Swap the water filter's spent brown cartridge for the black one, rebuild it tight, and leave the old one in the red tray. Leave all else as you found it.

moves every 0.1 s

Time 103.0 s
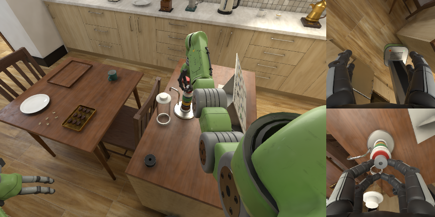C551 R532648409495600495573500432024t518481648i518521647m482506643r482493643e537596335 L388649278500600499588501547126t518574647i518426647m482426647r482574647e440612227 E472550

R509500494500443499500
R509500496500444499500
R509499498500448500500
R507499499500466500500
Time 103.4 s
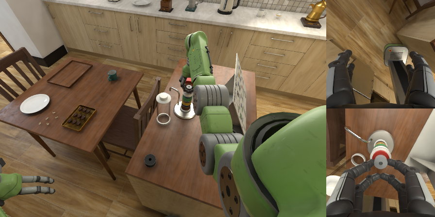C550 R535648407501600493600500506024t518481648i518521647m482506643r482493643e537592334 L388649278500600499588501547126t518574647i518426647m482426647r482574647e441612227 E472550

hold
hold
hold
Rt500507498i500491498m500498500r500502500
R501499500500502500500t500499500i500499500m500499500r500501500
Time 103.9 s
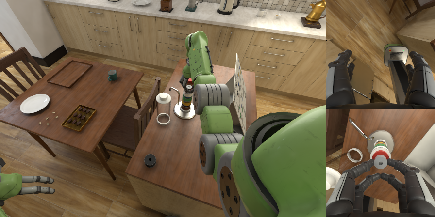C550 R536648407501600493598500518025t518480648i518521647m482506643r482492644e537591334 L388649278500600499588501547126t518574647i518426647m482426647r482574647e440612227 E472550

Ri500501500m500501500r500499500
R500500499500502500500t500499500i500502500m500502500r500498500
Rt500499500i500503500m500503500r500497500
R500500498500502500500t500498500i500503500m500503500r500497500
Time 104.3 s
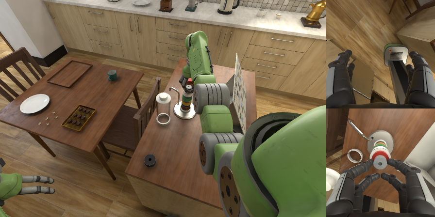C551 R536648408501600493599500516030t518477648i518524648m482508644r482490644e537591334 L388649278500600499588501547126t518574647i518426647m482426647r482574647e440612227 E472550

Rt500493499i500507500m500514502r500488502
R500498498500505500500t500491498i500508499m500518502r500483502
R497498498500524500500t500495499i500505499m500517502r500485502
R494498498500544500500i500501499r500490501
